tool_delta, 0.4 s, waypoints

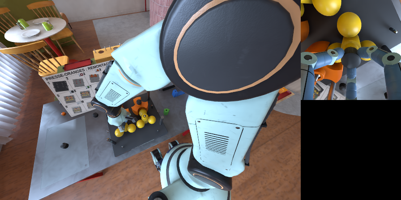R -158 550 191, 0 100 0, -71 0 -71, 28, tips 0 -21 145, 19 10 146, -20 13 145. Base. Camera 1489, 0 85 53, 100 0 0

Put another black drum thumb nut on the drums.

R499499500500500567484t500508497i491495497m509493495 B500500500
